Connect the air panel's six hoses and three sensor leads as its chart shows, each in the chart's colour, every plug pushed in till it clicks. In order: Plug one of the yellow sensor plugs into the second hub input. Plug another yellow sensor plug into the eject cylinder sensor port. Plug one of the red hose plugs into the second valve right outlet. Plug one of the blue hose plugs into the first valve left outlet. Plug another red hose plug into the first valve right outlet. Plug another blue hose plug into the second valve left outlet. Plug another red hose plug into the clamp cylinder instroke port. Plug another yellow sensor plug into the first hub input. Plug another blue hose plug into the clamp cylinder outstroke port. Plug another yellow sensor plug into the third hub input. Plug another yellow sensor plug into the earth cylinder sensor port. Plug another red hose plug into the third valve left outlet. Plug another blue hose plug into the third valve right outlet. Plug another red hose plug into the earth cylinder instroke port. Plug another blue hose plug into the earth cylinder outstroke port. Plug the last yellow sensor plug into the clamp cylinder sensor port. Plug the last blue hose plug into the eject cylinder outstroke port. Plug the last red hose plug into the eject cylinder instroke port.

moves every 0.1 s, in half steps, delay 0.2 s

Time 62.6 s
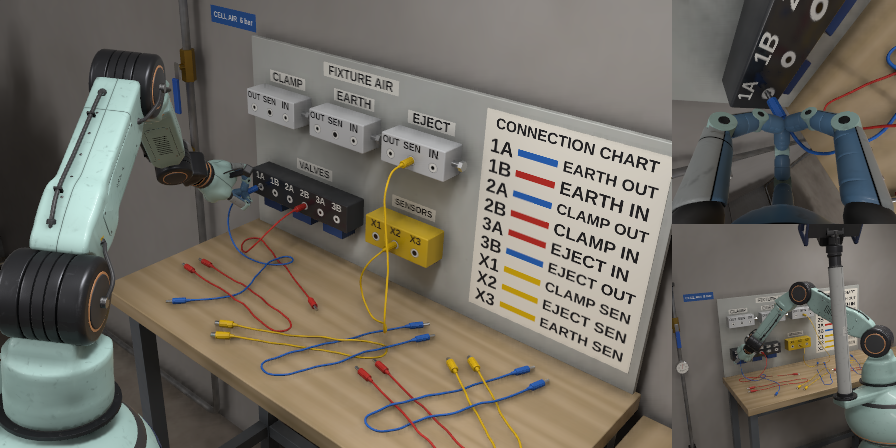C526 R445683654548558566463581456001t500493631i508504632m492502633e416587549

hold
hold
R502498498
R499496492
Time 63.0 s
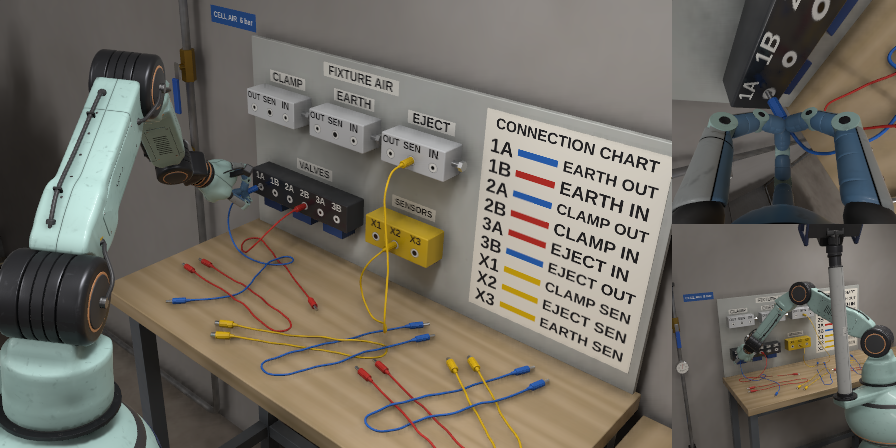C526 R445683654548558566463581455001t500493631i508505632m492503633e416587549

R499494490
R501494490t500503498i493496495m510496494
R503496496
R504500503
